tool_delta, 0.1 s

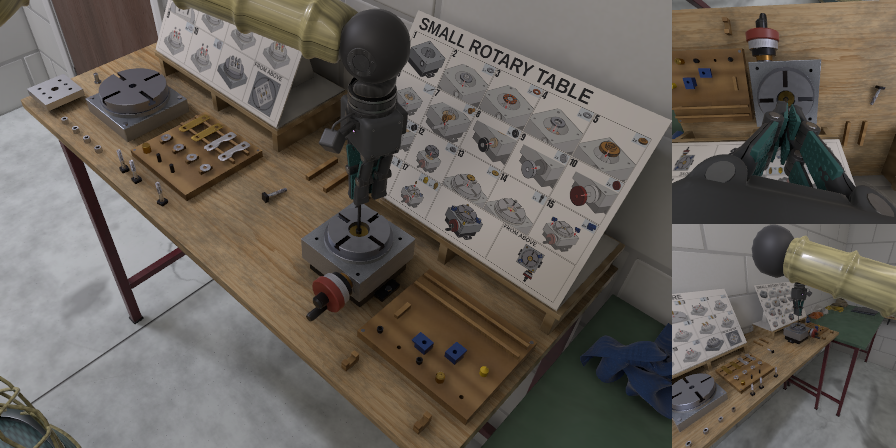R 48 610 673, 0 100 0, -44 0 90, 4. Base. Camera 1650, 0 71 70, 100 0 0

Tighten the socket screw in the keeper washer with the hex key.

R500499501500501513496 B500500500
